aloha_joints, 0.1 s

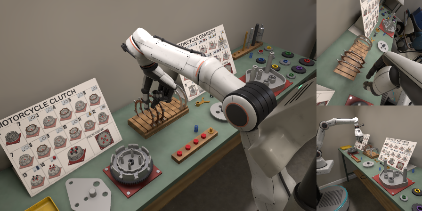R joints -22 22 72 -52 107 63, 630 190 1041, -9 32 -94, 27 -90 -33, 1, tips 21 50 177, 23 83 178, 9 62 105, -14 57 94, -31 56 85. Torso joints 415. Base. Camera -196 434 1727, 74 -25 -63, -33 -95 -1
[-0.392, 0.383, 1.249, -0.902, 1.870, 1.091, 0.00, 0.021, 0.050, 0.177, 0.023, 0.083, 0.178, 0.009, 0.062, 0.105, -0.014, 0.057, 0.094, -0.031, 0.056, 0.085, 0.415, 0.000, 0.000, 0.000]

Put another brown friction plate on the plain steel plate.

[-0.451, 0.449, 1.182, -1.075, 1.895, 1.098, 0.00, 0.022, 0.050, 0.177, 0.023, 0.083, 0.178, 0.009, 0.061, 0.105, -0.014, 0.057, 0.093, -0.030, 0.056, 0.085, 0.415, 0.000, 0.000, 0.000]
